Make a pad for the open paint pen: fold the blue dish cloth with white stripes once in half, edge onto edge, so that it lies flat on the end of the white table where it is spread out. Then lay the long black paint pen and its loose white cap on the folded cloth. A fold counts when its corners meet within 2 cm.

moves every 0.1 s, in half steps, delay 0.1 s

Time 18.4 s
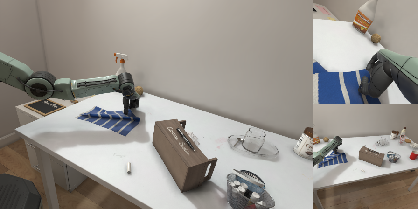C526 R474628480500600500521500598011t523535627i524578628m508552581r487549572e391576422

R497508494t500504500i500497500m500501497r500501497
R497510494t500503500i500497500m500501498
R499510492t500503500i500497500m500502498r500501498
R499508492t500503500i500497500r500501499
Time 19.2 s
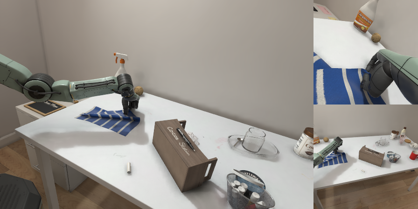C526 R473628478500600501521499598000t523544625i525570627m508554576r487551567e390578421

Rt500503500i500497500
Rt500503500i500497500
Ri500497500
Rt500503499i500497500
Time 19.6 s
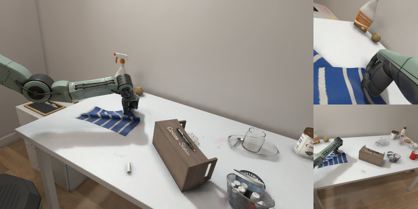C526 R473628477500600501521499598000t523548626i525567628m508554575r487551567e390578420

Ri500496500
Rt500503499
hold
Rt500504499
hold
Ri500496499
Ri501496499
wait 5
R498498498
R499488496
R501474494502498500500t500505498i500495498
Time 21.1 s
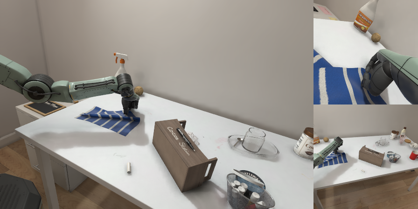C526 R473628476500600500521500598000t523548627i525567629m508554575r487551567e390578420

R502462488506498497500
R502450475512496496500
R504444463513494496500i501495498
R506442448513492496500
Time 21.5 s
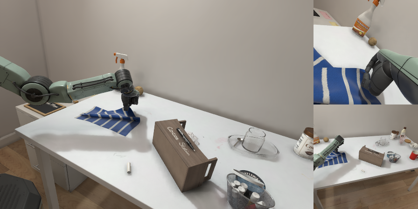C526 R474618472503600506519493598000t522548627i525566629m508554575r487551567e390579417

R507444434513488494500
R508456424513486494500
R508470417513486494500
R510486413515486493500
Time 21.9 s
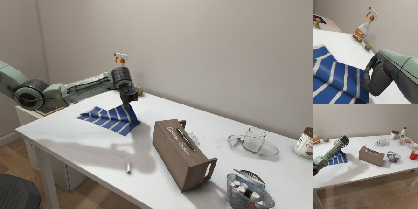C526 R475607458507598517509483598000t522548627i525566629m508554575r487551567e391580408

R511500411515486495500
R510518413513486496500
R508532417513486496500
R507544430513490496500
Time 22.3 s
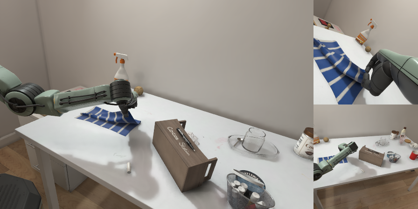C526 R477609439510595529498471596000t522548627i525566629m508554575r487551567e393579396

R507548442512492498500
R505546459510494498500i501495498
R503538469510496498500
R500534478510498500500
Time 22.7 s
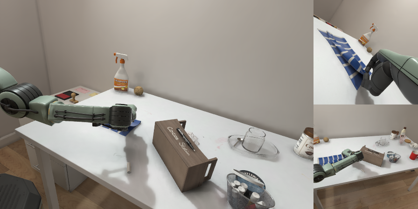C526 R478619428510592538491462592000t522548627i525566629m508554575r487551567e395575387

R503524483508498499500t501505498
R503514491504498499500t501500499i500500499m500499503r500499502
Rt500491502i498508500m500499507r500497507
Rt500485503i498514501m500497510r500498508
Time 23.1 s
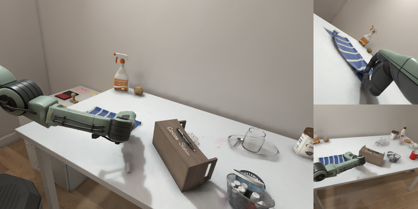C526 R479623425509590544490457590000t522547627i525567629m508554577r487551569e398571384

R498500500t500485503i498513502m500498509r500499507
Rm500500507r500500506
Rt500497499
Ri500501500
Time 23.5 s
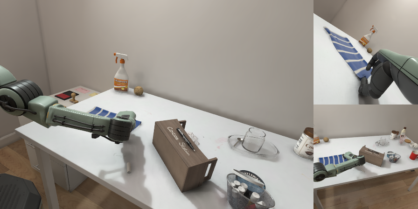C526 R479623425509590543490458590016t522531630i523581631m508552588r487549578e397571384

hold
hold
R502480500500504500500
R504458497498506500500
R507442493496510501500
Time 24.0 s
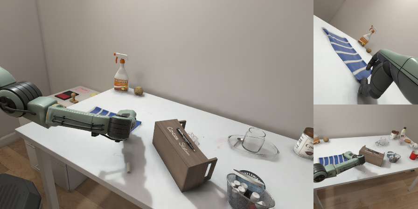C526 R479620425510590543492458590017t522531629i523581631m508552589r487549580e397573384

R512436490496516501500
R518436487494526501500
R522438484492532501500
R527436481492534501500
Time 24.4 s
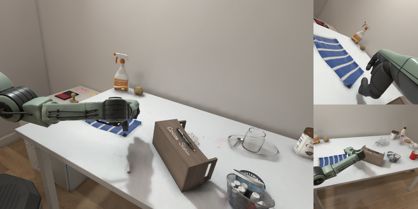C526 R482606422515592536506462592017t522531629i523581631m508552589r487549580e393578384

R531434479492534501500
R533438476492534501500
R535442476490534502500
R538450473490534502500
